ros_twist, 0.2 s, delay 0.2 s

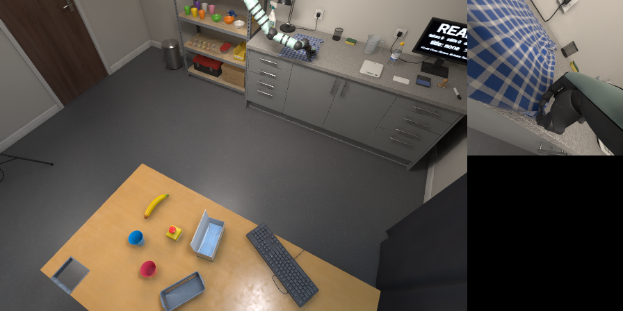R 600 184 86, 30 1 -95, 10 99 4, 6, tips 15 30 123, 21 59 124, 5 44 66, -12 41 59, -27 38 54. Base. Camera 1042 -2018 1442, -30 51 -80, 87 50 0

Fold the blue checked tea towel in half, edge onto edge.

twist: {linear: {x: -0.005, y: -0.051, z: 0.035}, angular: {x: -0.02, y: -0.01, z: 0.00}}
gripper: {position: 0.016}
thumb: {thumb_x: -0.001, thumb_y: -0.029, thumb_z: 0.005}
index: {index_x: 0.005, index_y: 0.039, index_z: 0.003}
middle: {middle_x: 0.000, middle_y: 0.000, middle_z: 0.021}
ring: {ring_x: 0.000, ring_y: -0.005, ring_z: 0.019}
little: {little_x: 0.000, little_y: -0.006, little_z: 0.017}
cmd_vel: {linear: {x: 0.000, y: 0.000}, angular: {z: 0.00}}
